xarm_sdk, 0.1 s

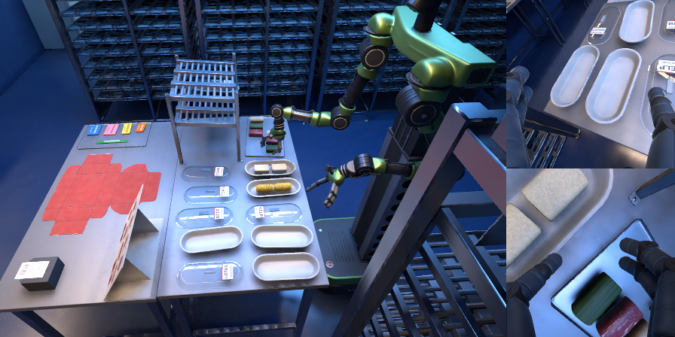R 533 -273 105, 42 5 -91, 72 -62 30, 63, tips 0 -41 145, 12 40 147, -12 39 147. L 379 249 264, 73 46 -51, 32 -88 -34, 126, tips 0 75 145, 12 -74 147, -12 -74 147. Base. Camera 724 1119 1289, -5 -72 -69, -100 7 0
right.set_servo_cartesian([533.0, -272.9, 104.6, 161.7, -17.2, 54.7])
right.set_gripper_position(427)
right.move_thumb(0.0, -40.9, 145.4)
right.move_index(11.5, 39.7, 146.7)
right.move_middle(-11.5, 39.4, 146.9)
left.set_servo_cartesian([379.4, 248.9, 263.7, -145.7, -52.2, -8.4])
left.set_gripper_position(850)
left.move_thumb(0.0, 75.2, 145.4)
left.move_index(11.5, -74.1, 146.5)
left.move_middle(-11.5, -74.1, 146.5)
base.move(0.0, 0.0, 0.0)

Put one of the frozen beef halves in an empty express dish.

right.set_servo_cartesian([521.3, -328.5, 100.6, 171.7, -18.5, 31.6])
right.set_gripper_position(428)
right.move_thumb(0.0, -41.2, 146.1)
right.move_index(11.5, 39.5, 146.8)
right.move_middle(-11.5, 39.7, 147.0)
left.set_servo_cartesian([379.5, 249.1, 263.6, -145.8, -52.2, -8.4])
